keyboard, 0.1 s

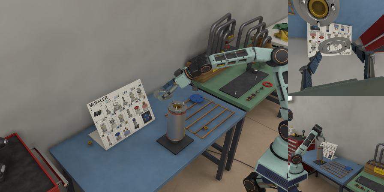R 102 779 1174, -66 72 21, -29 1 -96, 105. Base. Camera 1144, 0 57 82, 100 0 0

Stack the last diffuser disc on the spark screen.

> d21 r3 s3 q3 x5
